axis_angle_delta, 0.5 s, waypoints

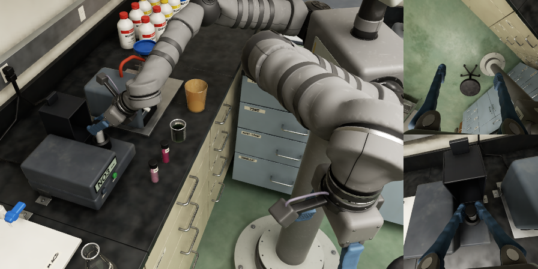R 755 -63 150, 63 -35 -70, -48 -88 0, 23. L 351 531 366, 0 0 -100, 0 -100 0, 124. Camera 579 767 890, -12 -70 -70, -99 17 1

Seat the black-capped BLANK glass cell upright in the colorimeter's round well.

right position: 0.0 0.0 -1.2; rotation: 0.49 -0.16 0.86 0.1; gripper: 1.3
